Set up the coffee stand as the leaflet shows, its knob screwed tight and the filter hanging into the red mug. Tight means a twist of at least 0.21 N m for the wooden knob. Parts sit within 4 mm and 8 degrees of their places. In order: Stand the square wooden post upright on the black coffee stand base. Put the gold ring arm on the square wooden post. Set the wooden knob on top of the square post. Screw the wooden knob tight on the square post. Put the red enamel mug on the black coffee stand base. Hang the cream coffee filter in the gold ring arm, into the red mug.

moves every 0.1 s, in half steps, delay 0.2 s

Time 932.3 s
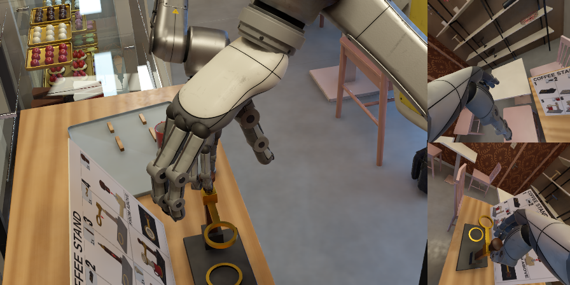C536 R483680471500600500473500404030t515527634i525573636m507573635r489544571e485583568 L491603374500600500583500556104t509510633i525388635m507387635r489387631e575600347

Ri500497500m500497500
Rm500498499
Rt501511497i499495498m500495497r500500498
Rt502520494i499491497m499491496r500500497
Rt502520494i499491497r500500497
Rt502520494i499490497m500490497r500500497
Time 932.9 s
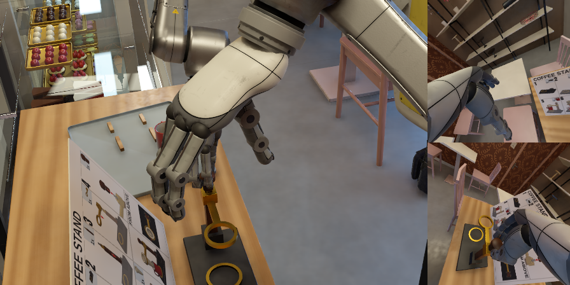C536 R483680471500600500473500404023t515530634i525569635m507570635r489544570e485583568 L491603374500600500583500556104t509510633i525388635m507387635r489387631e575600347

Rt501520494r500500497
Rt501520494r500500497
Rt501519494r500500497
Rt500510498i499495499m500495499r500500499
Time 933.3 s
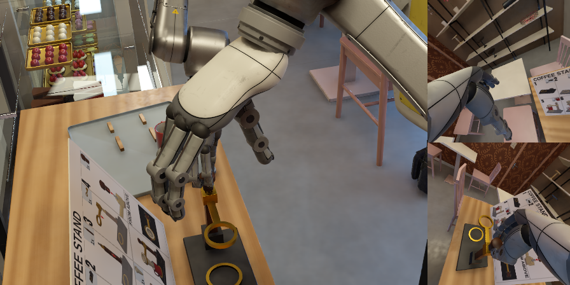C536 R483680471500600500473500404022t515531634i526568635m507569635r489544566e485583568 L491603375500600500583500556104t509510633i525388635m507387635r489387631e575600347

Rt500501500i500501500m499500500r500500502
Rt500499500m500501500
Ri500501500
Rt500500499i500501500m500501500
Rt500499500i500501500m500501500
Rt499496500i500505500m500506500
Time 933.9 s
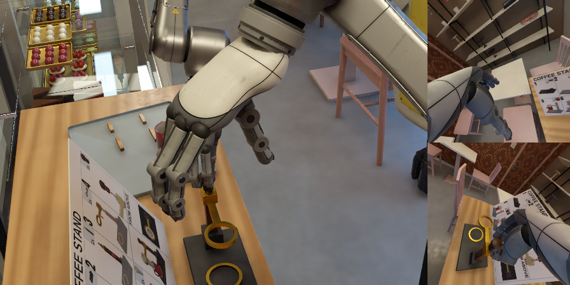C536 R483680471500600500473500404026t515528634i526570635m507571635r489544567e485583568 L491603374500600500583500556104t509510633i525388635m507387635r489387631e575600347

Rt499495500i500506500r500500502
Rt499496500r500500503
Rt500499500r500500503
Rr500500503
hold
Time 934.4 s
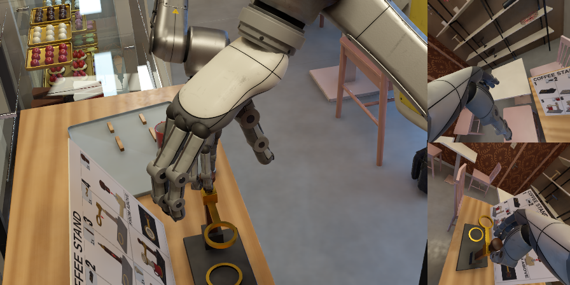C536 R483680471500600500473500404036t514524634i526576635m507576635r489544570e485583568 L491603374500600500583500556104t509510633i525388635m507387635r489387631e575600347

Ri499500500
hold
Rt500503500i500497500m500496500
Rt501504500i500495500m500495500
Rm500495500
Rt501503500i500495500m500495500
Rt500503500
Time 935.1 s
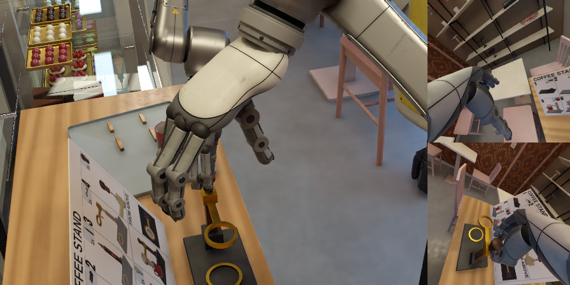C536 R483680471500600500473500404029t515527634i526573635m507573635r489544571e485583568 L491603374500600500583500556104t509510633i525388635m507387635r489387631e575600347

Rt500503500
Rt500504500m500497499
Rt501512497i499494498m499493497r500500497
Rt502521494i498490497m499489496
Rt501519494i498491497m499490496r500500497
